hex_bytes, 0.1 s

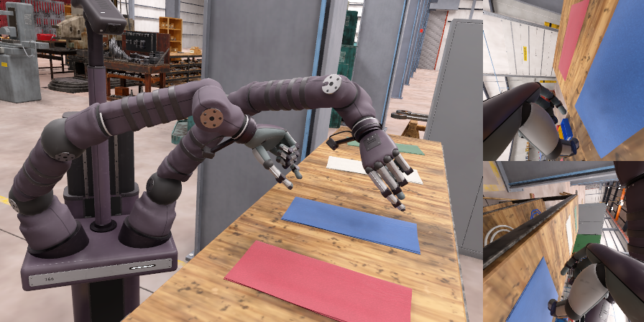R 140 303 806, 69 65 -31, 44 -4 90, 30, tips 15 9 140, 15 75 141, 6 35 80, -8 33 70, -22 32 63. L 357 303 726, 62 74 -26, 37 1 93, 30, tips 15 -9 140, 15 -74 141, 6 -35 80, -9 -32 70, -22 -32 63. Camera 1575, 2 32 95, 100 -7 0

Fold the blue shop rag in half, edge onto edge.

7F88108217EC7F77D3BCC8008008008008008008008008008008008008008008007FB7F1819800800800BA8800800800800800800800800800800800800800800800
